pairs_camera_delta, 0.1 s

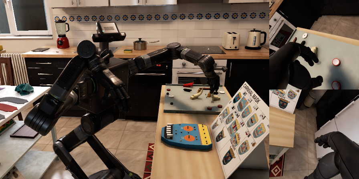R -70 56 901, 3 94 34, 82 17 -54, 96, tips 15 -12 123, 21 106 124, 4 106 125, -13 107 122, -28 104 102. L 488 6 1489, 2 94 34, -65 27 -71, 33, tips 15 -23 124, 24 -71 125, 6 -71 125, -10 -40 66, -21 -39 60. Base. Camera 651, -3 -94 -34

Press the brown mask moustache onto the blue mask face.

R: position x=+0 y=+0 z=+0 | L: position x=+23 y=-22 z=+66 rotation rx=+0.5 ry=-8.0 rz=-3.0 grip=-1 thumb thumb_x=+0 thumb_y=+0 thumb_z=+0 middle middle_x=+0 middle_y=-1 middle_z=+0 ring ring_x=+0 ring_y=+0 ring_z=+0 little little_x=+0 little_y=+0 little_z=+0 | base forward=+0 left=+0 turn_left=+0.0
